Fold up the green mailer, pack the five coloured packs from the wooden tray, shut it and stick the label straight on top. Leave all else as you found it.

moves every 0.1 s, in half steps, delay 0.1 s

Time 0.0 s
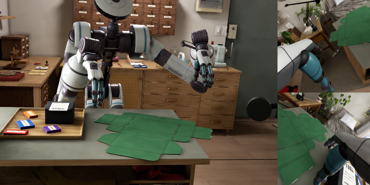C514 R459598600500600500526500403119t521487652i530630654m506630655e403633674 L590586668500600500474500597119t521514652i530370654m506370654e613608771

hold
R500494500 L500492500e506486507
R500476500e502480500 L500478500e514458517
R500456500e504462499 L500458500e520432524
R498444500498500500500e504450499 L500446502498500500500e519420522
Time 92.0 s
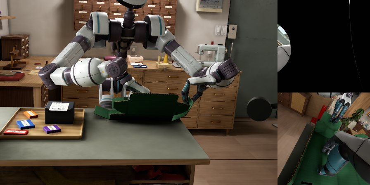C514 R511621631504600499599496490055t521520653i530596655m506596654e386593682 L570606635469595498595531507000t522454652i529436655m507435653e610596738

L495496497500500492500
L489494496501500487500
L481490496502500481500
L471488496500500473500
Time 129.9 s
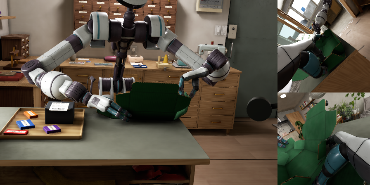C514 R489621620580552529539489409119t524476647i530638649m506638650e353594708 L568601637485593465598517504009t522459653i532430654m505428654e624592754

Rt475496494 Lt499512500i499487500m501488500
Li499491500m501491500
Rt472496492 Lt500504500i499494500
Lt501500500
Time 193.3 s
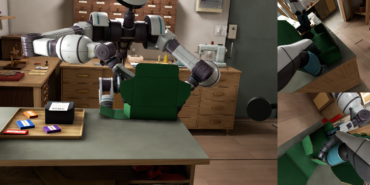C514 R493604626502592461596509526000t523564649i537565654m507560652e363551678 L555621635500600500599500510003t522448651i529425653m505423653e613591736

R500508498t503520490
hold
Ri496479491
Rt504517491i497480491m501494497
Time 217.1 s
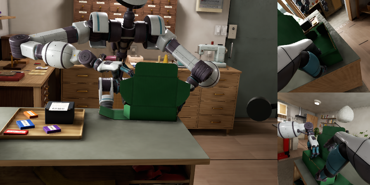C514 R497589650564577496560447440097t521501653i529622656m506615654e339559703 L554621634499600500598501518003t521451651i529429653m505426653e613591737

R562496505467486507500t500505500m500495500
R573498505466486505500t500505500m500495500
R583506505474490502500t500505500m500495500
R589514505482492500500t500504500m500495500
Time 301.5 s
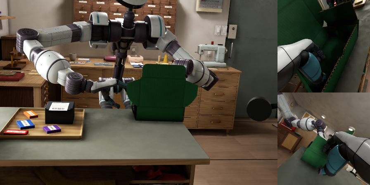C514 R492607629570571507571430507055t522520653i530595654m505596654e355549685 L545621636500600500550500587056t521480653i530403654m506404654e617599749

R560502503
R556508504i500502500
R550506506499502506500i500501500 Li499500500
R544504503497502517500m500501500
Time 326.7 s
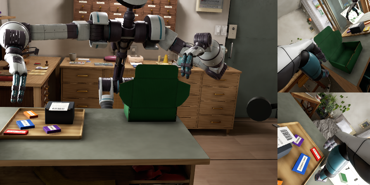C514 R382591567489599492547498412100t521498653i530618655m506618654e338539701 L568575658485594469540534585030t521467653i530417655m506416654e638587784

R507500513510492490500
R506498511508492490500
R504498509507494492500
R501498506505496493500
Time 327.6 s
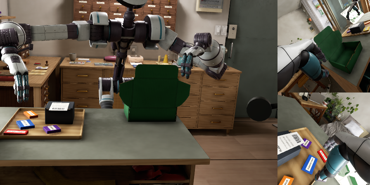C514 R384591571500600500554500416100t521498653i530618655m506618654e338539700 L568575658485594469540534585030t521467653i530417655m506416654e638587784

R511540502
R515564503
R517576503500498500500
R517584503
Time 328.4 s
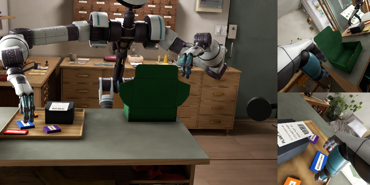C514 R389616572499600500554500416100t521498653i530618655m506619654e340548699 L568575658485594469540534585030t521467653i530417655m506416654e638587784

R500532500
R500516500
hold
R498506502502500500500
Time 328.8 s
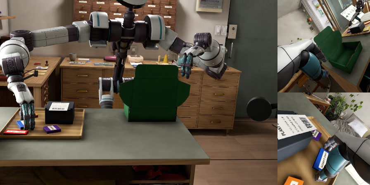C514 R389621572500600499554499416100t521498653i530618655m506618654e340549699 L568575659485594469540534585030t521467653i530417655m506416654e638587784

hold
Rm500500501
Rt500502500i500499500m500498501
Rt500505500i500496500m500494501
Rt500505500
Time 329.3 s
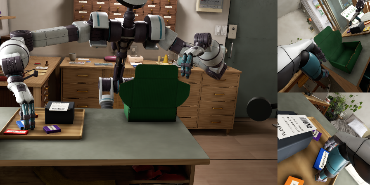C514 R389621572500600499554499416098t521499653i530617655m506618654e340549699 L569575659485594469540534585030t521467653i530417655m506416654e638587784

Rt500505500i500496500m500495500
R498504502t500505500i500496500m500495500
Rt500506500i500496500m500495500
Ri500496500m500495500
Rt500505500i500495500m500495500
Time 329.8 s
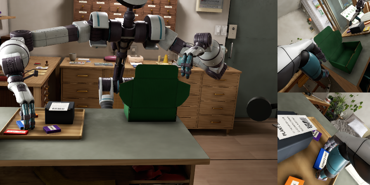C514 R389621572500600500555499416086t521505653i530611655m506614654e340549699 L569575659485594469540534585030t521467653i530417655m506416654e638587784

Rt500505500m500495500
Rt500501500i500501500m500495500
Rm500495500
Rm500495500
Rt500506500i500496500m500499500
R498502500t500512500i500492500m500498500
R498488500t501517500i500490500m500496500
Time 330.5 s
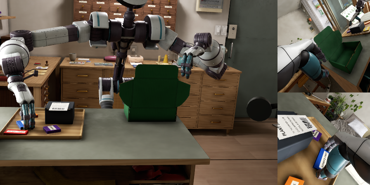C514 R389621572500600500555500416082t521507653i530609655m506609654e340549699 L569575659485594469540534585030t521467653i530417655m506416654e638587784

R498472500m500495500
R500450500t501516500i500490500m500494500
R502440502e494476501
R502446502
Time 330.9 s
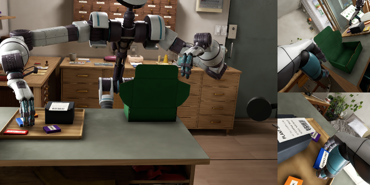C514 R389614572500600500554500416080t521509653i530609655m506609654e339546700 L568575658485594469540534585030t521467653i530417655m506416654e638587784

R500464500
R498484498
R498496498
hold
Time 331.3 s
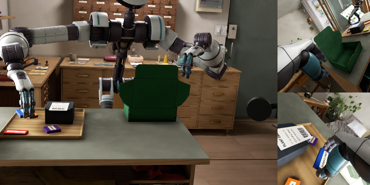C514 R389608572500600500554500416080t521509653i530609655m506609654e339545700 L569575658485594469540534585030t521467653i530417655m506416654e638587784

hold
R500478502500496500500
R503454503500490500500
R516434509500482500500
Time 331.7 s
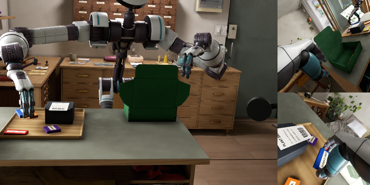C514 R389605572500600500556500417080t521509653i530609655m506609654e339544700 L568576658485594469540534585030t521467653i530417655m506416654e638587784

R538436516500474500500
R570454530500466500500
R593480543500464500500e507494492
R605496551502462500500
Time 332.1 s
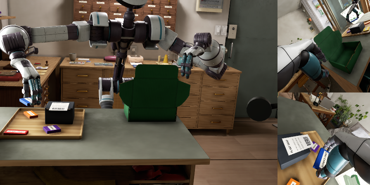C514 R399594577500600499571500430080t521509653i530609655m506609654e340543699 L568575659485594469540534585030t521467653i530417655m506416654e638587784

R604500553502462500500
R606502555502462500500
R606500555502464500500e518506480
R606500557502462500500e523504475
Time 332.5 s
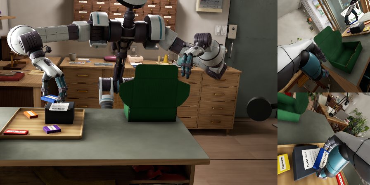C514 R420594588500600499587500451080t521509653i530609655m506609654e342544696 L568576658485594469540534585030t521467653i530417655m506416654e638587784

R606502555502462500500e525506474
R606502555502462500500e531510471
R608504555502462500500e538514465
R610500554502464498500e541510463
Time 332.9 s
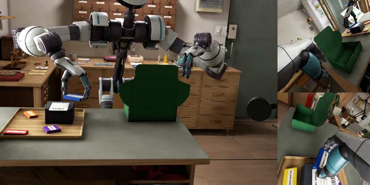C514 R441594599499600500597501476080t521509653i530609655m506609654e348545690 L568575658485594469540534585030t521467653i530417655m506416654e638587784

R610502554502466498500e543510462
R611500550500470500500e547510461
R613502549500474500500e554510458
R612502547502478500500e555508460
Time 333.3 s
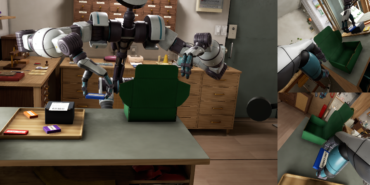C514 R464594610499600499600501499080t521509653i530609655m506609654e358547681 L568575658485594469540534585030t521467653i530417655m506416654e638587784

R610502544502482500500
R607502542502486500500
R609504542500488498500e563510462
R612506544500488498500e566506463
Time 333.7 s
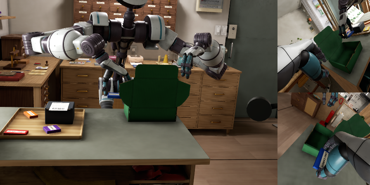C514 R487595619499600500599501511080t521509653i530609655m506609654e371549673 L568576658485594469540534585030t521467653i530417655m506416654e638587784

R612506544500488498500e574506462
R602510535500492500500e571510466
R587512524500494500500e564510472
R566512512e549508481
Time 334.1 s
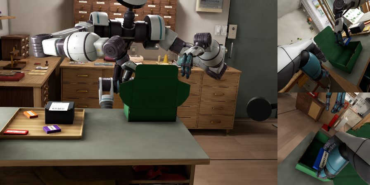C514 R509597627499600500598501518080t521509653i530609655m506609654e385551666 L569576659485594469540534585030t521467653i530417655m506416654e638587783

R545510509
R522508506
R507504503
hold
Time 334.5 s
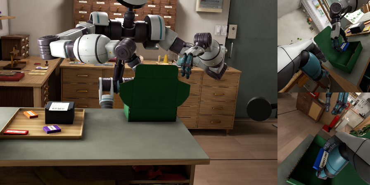C514 R517599628499600500598501519080t521509653i530609655m506609654e390552665 L569576658485594469540534585030t521467653i530417655m506416654e638587784

hold
R498518498
R496538499
R496562499
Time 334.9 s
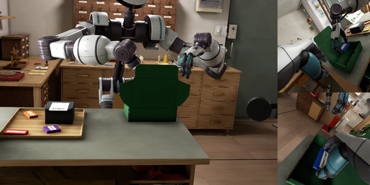C514 R517602628499600500598501519080t521509653i530609655m506609654e390554665 L569575659485594469540534585030t521467653i530417655m506416654e638587784

R497572497500502498500e497530507
R499574496e499528506
R500564498
R502546500
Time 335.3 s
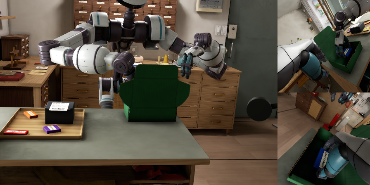C514 R516616628500600500598500518080t521509653i530609655m506609654e389560666 L568575658485594469540534585030t521467653i530417655m506416654e638587784

R500534502
hold
R498506502
R500500500
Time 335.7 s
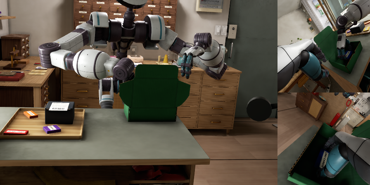C514 R516621628500600500598500518080t521509653i530609655m506609654e390562667 L568575658485594469540534585030t521467653i530417655m506416654e638587784

hold
Rt500511500i500492500m500495500
Rt500504500i500497500m500498500
R500498502t500499500i500501500m500501500
hold
R500494500i500501500m500501500
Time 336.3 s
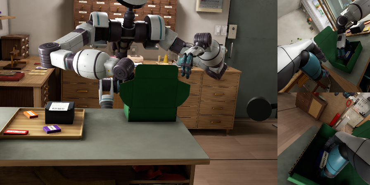C514 R516621628500600500598500518083t521507653i530610654m506610654e390562667 L568575658485594469540534585030t521467653i530417655m506416654e638587784

R500478500t500499500i500501500m500501500
R500456500t500497500i500503500m500504500
R500428502t500492500i500507500m500507500e496464493
R497408503t500493500i500505500m500505500e494454491
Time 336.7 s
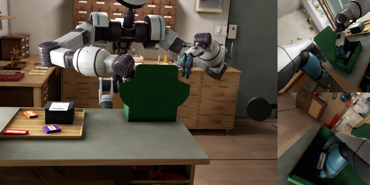C514 R516613628500600500598500518090t521504653i530614655m506614655e389558666 L568576658485594469540534585030t521467653i530417655m506416654e638587784

R484400501500502500500t500496500m500502500e485448495
R463410498500508502500
R430438490500516500500
R400474483502522500500
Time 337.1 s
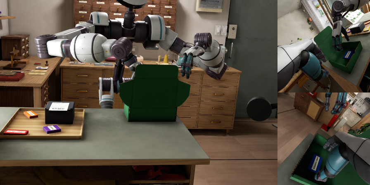C514 R509595628500600499599500513096t521499653i530616655m506616655e382549667 L569575659485594469540534585030t521467653i530417655m506416654e638587784

R385494478502524500500e408490546
R385496478502526500500e405484553
R385500478500526500500e410486556
R383502478500526502500e415490559
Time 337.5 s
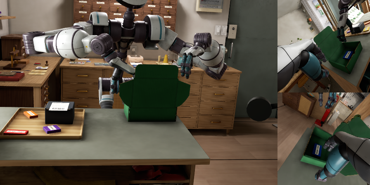C514 R486594623500600500600500494096t521499653i530616655m506616655e362547678 L568575658485594469540534585030t521467653i530417655m506416654e638587784

R380502477500526502500e417486563
R381502479500526500500
R383500480500526500500
R386500482502526500500
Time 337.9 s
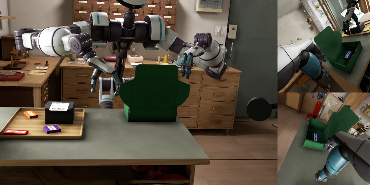C514 R461594619500600500597500476096t521499653i530616655m506616655e346545691 L568575658485594469540534585030t521467653i530417655m506416654e638587784

R387498479500526502500
R385500478500526502500e444480563
R383500478500526502500e451478560
R381500479500526500500e454480561
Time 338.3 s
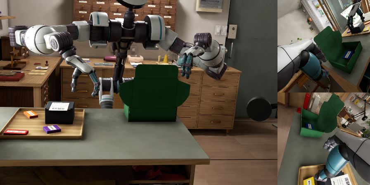C514 R437594615500600500591500458096t521499653i530616655m506616655e335541704 L569576658485594469540534585030t521467653i530417655m506416654e638587784

R383502478500526500500
R383502478500528500500
R384500476500528500500
R382500474500526502500
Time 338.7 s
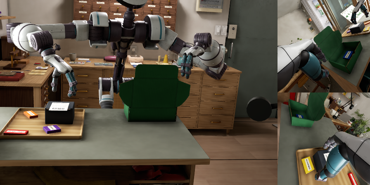C514 R413594610501600500581500441096t521499653i530616655m506616655e327539716 L568575658485594469540534585030t521467653i530417655m506416654e638587784

R382500474500526502500
R384498474500526502500
R391500478498524500500
R402502484498522500500
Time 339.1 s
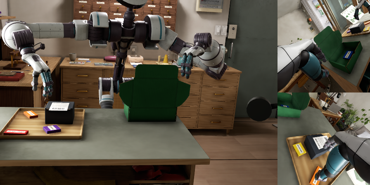C514 R390594605500600500569500428096t521499653i530616655m506616655e323536724 L568575658485594469540534585030t521467653i530417655m506416654e638587784

R426502489500516502500
R449500492500512502500
R476500495
hold
